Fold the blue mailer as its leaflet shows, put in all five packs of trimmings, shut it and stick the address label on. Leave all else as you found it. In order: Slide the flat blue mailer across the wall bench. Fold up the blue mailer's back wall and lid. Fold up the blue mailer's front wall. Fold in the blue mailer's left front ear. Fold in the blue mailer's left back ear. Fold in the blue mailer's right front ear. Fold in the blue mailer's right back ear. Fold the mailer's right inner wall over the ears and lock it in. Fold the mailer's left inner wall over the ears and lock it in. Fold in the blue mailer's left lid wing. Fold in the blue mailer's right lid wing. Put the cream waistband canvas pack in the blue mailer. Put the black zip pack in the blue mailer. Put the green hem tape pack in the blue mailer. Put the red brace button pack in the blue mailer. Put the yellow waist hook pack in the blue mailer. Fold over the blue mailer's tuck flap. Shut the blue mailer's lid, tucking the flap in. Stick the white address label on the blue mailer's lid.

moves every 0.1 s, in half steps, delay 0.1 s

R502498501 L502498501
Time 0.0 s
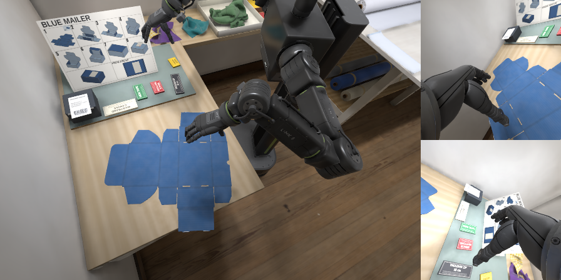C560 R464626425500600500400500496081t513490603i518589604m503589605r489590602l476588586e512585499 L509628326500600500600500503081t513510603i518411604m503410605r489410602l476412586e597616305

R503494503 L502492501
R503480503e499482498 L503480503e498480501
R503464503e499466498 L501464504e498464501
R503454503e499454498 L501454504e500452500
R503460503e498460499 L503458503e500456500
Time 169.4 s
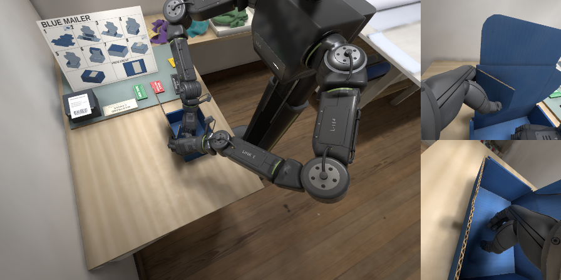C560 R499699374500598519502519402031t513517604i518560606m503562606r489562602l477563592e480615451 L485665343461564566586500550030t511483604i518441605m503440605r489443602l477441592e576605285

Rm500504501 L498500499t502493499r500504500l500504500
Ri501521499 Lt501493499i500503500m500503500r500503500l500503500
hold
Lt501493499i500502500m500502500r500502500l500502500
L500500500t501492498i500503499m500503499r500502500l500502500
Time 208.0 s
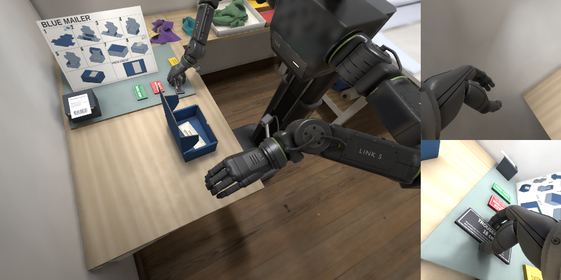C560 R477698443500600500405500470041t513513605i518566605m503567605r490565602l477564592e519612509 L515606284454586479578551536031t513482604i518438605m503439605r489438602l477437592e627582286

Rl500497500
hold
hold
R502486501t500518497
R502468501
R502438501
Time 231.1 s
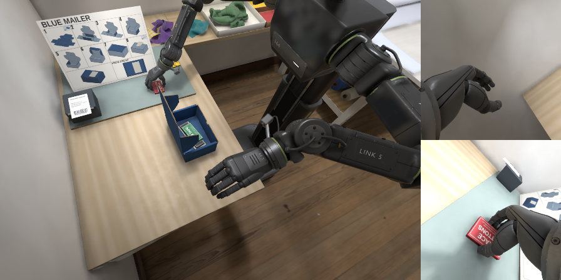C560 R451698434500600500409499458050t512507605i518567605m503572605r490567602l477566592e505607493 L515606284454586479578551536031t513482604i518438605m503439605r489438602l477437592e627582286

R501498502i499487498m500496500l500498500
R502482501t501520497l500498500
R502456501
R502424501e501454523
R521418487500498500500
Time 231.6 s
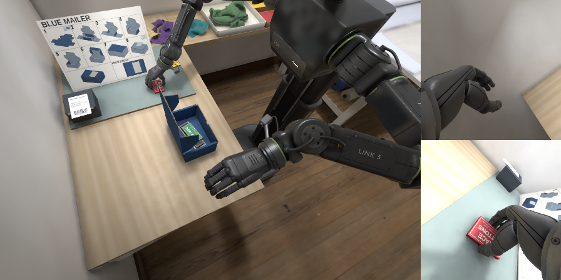C560 R451696434500600500409500458047t513508605i517567605m503568605r490567602l477564592e505606494 L514606284454586479578551536031t513482604i518438605m503439605r489438602l477437592e627582286

R553434461500494500500
R582454438499492498500
R599464425499490498500
R604468421500490500500e491502484
R606470420500490500500t500519498r500497500e485506471
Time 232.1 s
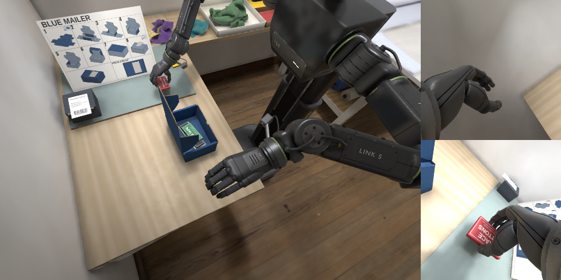C560 R462683425500600500411500455047t513508604i517567605m503568605r490567602l477564592e506601497 L515606284454586479578551536031t513482604i518438605m503439605r489438602l477437592e627582286

R605470419500490500500e481506464
R605470419499490498500e479510456
R605470419499490498500e476512447
R606470420500488500500e475516438
R602472415500488500500e473518424
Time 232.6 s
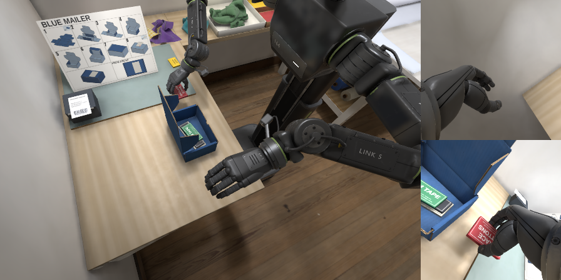C560 R484677408500600500414500449047t512508604i517567605m503568605r489567602l477564592e502602490 L515606284454586479578551536031t513482604i518438605m503439605r489438602l477437592e627582286

R598476408500488500500e474522406
R579486395499490498500e476526386
R556500381499490498500e481526374
R528512371499490498500e490526369
R509522368498490501500e500524373
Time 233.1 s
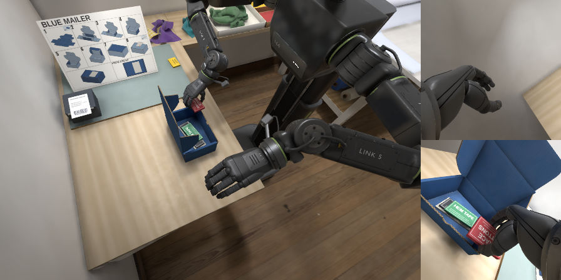C560 R502673387500600500418500442047t512508604i517567605m503568605r489567602l477564592e497607470 L515606284454586479578551536031t513482604i518438605m503439605r489438602l477437592e627582286

R499522392
R498514436498496501500
R498504473
hold
hold
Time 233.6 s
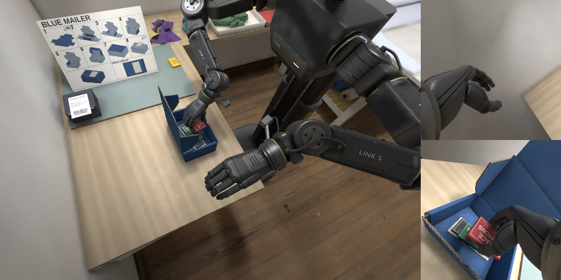C560 R502677367500600500421500439047t512508604i517567605m503568605r489567602l477564592e497610451 L515606283454586479578551536031t513482604i518438605m503439605r489438602l477437592e627582286

hold
Rt499519497i500487498
hold
R499500504
hold
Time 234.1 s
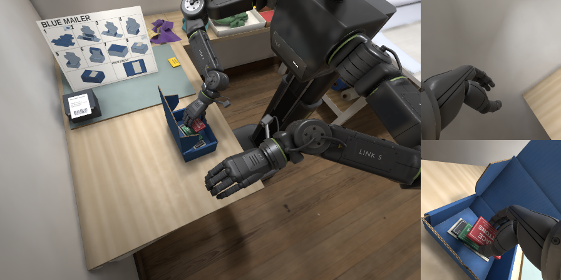C560 R502677367500600500421500439047t511508604i517567605m503568605r489567602l477564592e497611451 L515606283454586479578551536031t513482604i518438605m503439605r489438602l477437592e627582286

hold
hold
hold
R489522499t502519498
R478546496
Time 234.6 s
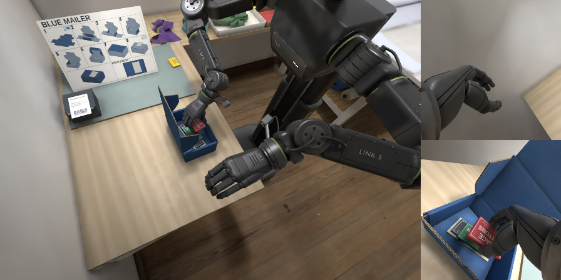C560 R502677367500600500421500439047t511508604i518567605m503568605r489567602l477564592e497611451 L515606283454586479578551536031t513482604i518438605m503439605r489438602l477437592e627582286

R475568495
R482572495
R491558498e512528486
R496540501
R501524502
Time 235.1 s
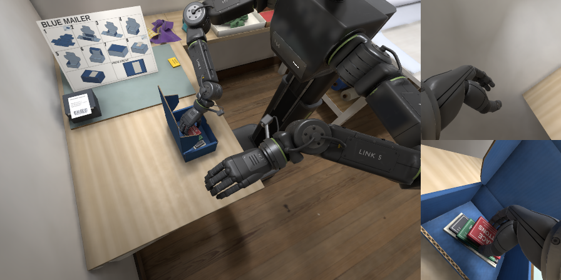C560 R498690366500600500421500439047t512508604i518567605m503568605r489567602l477564592e499617449 L514606283454586479578551536031t513482604i518438605m503439605r489438602l477437592e627582286

R501518502t501514499i500490499r500498500
Rt500505500i500497500m500499500r500499500
Rt500499500i500501500m500501500r500501500l500501500
Rt500499500i500501500m500502500r500501500l500502500
Rt500499500i500502500m500502500r500502500l500503500
Rt500498500i500502500m500503500r500503500l500503500
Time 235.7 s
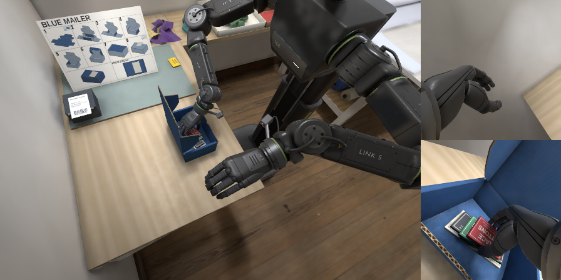C560 R498693366500600500421500439050t512506604i518568605m503569605r489568602l477564592e500619449 L515606283454586479578551536031t513482604i518438605m503439605r489438602l477437592e627582286

Rt500495500i500507500m500506500r500507500l500507500
Rt501494500i500509500m500508500r500509500l500513498
Rt501496500i500507500
Rt501499500
hold
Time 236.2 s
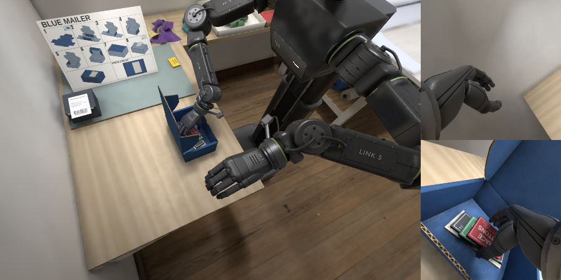C560 R498693366500600500421500439065t512500604i518577605m503577605r489577602l477578590e500619449 L515606283454586479578551536031t513482604i518438605m503439605r489438602l477437592e627582286

R503498503
hold
hold
hold
R506470507
R514438511
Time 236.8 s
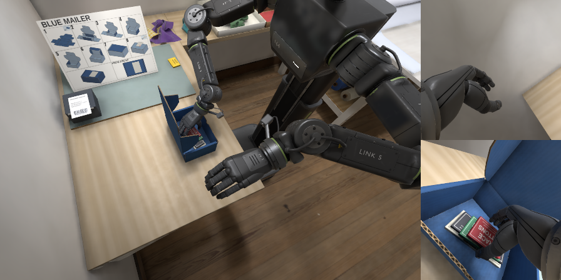C560 R498693366500600500421500439065t513500604i518578605m503578605r489578602l477579590e500619449 L515606283454586479578551536031t513482604i518438605m503439605r489438602l477437592e627582286

R523414514e481456514
R530412522
R530428558500502500500
R529450598
R519468628500504500500e496474614
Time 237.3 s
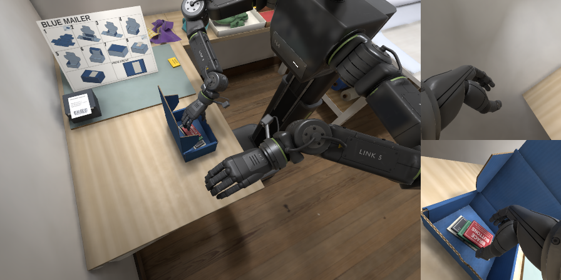C560 R502678370500600499421499439065t513500604i518578605m503578605r489578602l477579590e497611454 L515606283454586479578551536031t513482604i518438605m503439605r489438602l477437592e627582286

R509480643e507472629
R493490646502502499500e518468639
R479498646m500501500r500501500e533466647
R464504644e547462649
R454506641e559458647
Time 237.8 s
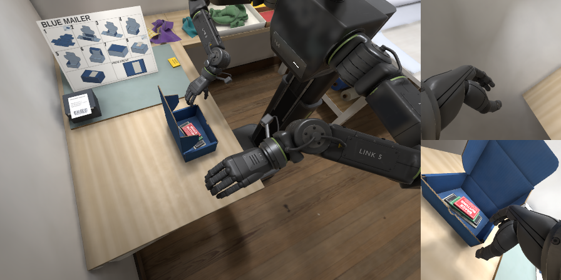C560 R503674397499600499420499440065t513500604i518578605m503578605r489579602l477579590e499606481 L515606284454586479578551536031t513482604i518438605m503439605r489438602l477437592e627582286

R449506638e570458636
R449506638502498499500e579456625
R449508638
R449510636i500501500
R448514634
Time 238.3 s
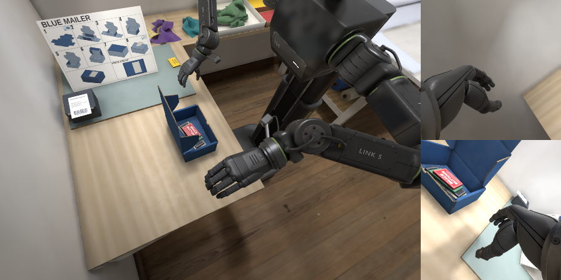C560 R493675427500600500421500439066t513500604i518578605m503579605r489579602l477579590e514597509 L514606284454586479578551536031t513482604i518438605m503439605r489438602l477437592e627582286

R445516631500502500500
R445518631500506500500
R445522629500508500500
R443524630500510500500
R440526628500510500500t500499500
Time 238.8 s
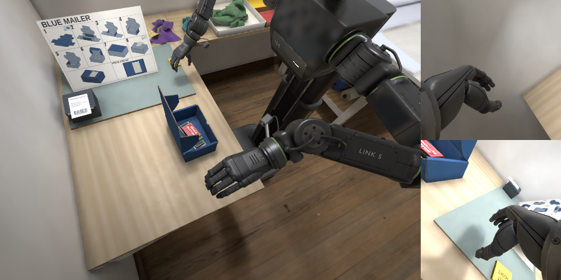C560 R482679454500600500419500441066t513500604i518579605m503579605r489579602l477579590e530592522 L514606284454586479578551536031t513482604i518438605m503439605r489438602l477437592e627582286

R440526627501512502500
R442526620501510502500
R459518585501508502500
R478508546
R493500517
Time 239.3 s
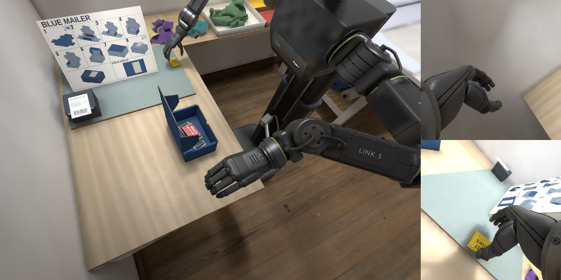C560 R470685479500600499416500446067t513499604i518579605m503579605r489579602l477579590e534591525 L514606284454586479578551536031t513482604i518438605m503439605r489438602l477437592e627582286

hold
hold
hold
R502520501
R502540501
